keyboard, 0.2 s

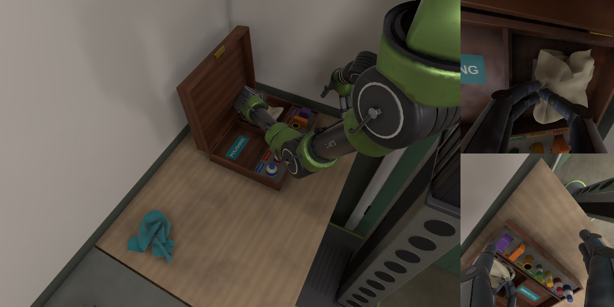R 348 826 839, 0 100 0, 35 0 -94, 126, tips 0 -75 145, 12 74 146, -12 74 146. L 84 941 894, 10 98 18, 48 -21 85, 0, tips 0 12 145, 12 -3 146, -12 -2 147. Base. Camera 983, -3 79 61, 100 3 0

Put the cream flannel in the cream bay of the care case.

L> r1 w1 middle 0 -1 0
